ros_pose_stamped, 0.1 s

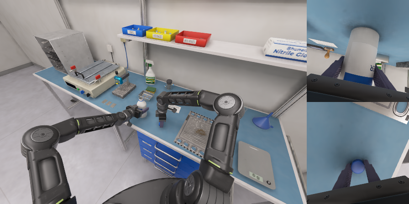R 523 -212 876, 0 0 -100, -97 26 0, 35. L 669 -106 941, 63 -66 -42, 72 69 0, 71. Camera 53 -22 1588, 70 -19 -69, -26 -96 0
right_pose: {position: {x: 0.5228, y: -0.2123, z: 0.8755}, orientation: {x: -0.608, y: 0.794, z: 0.000, w: 0.000}}
right_gripper: {position: 0.0346}
left_pose: {position: {x: 0.6692, y: -0.1061, z: 0.9412}, orientation: {x: 0.331, y: 0.774, z: -0.213, w: 0.495}}
left_gripper: {position: 0.0713}

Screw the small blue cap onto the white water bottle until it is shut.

right_pose: {position: {x: 0.5228, y: -0.2123, z: 0.8754}, orientation: {x: -0.608, y: 0.794, z: 0.000, w: 0.000}}
right_gripper: {position: 0.0220}
left_pose: {position: {x: 0.6689, y: -0.1064, z: 0.9411}, orientation: {x: 0.331, y: 0.774, z: -0.213, w: 0.495}}
left_gripper: {position: 0.0580}
